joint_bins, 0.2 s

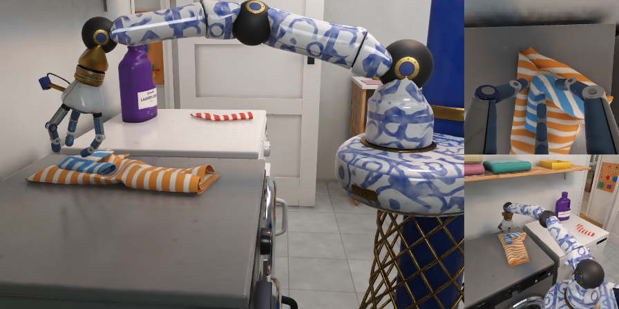R joints -125 -71 -128 42 -55 63 145, 629 -447 920, 27 -21 -94, -94 -27 -21, 50, tips 0 -34 146, 29 17 145, -28 16 146. Torso joints 527. Camera 962 535 1181, -60 -75 -28, -78 63 -1

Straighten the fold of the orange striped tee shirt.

131 142 135 140 131 148 104 100 128 126 128 131 130 129 125 130 129 128
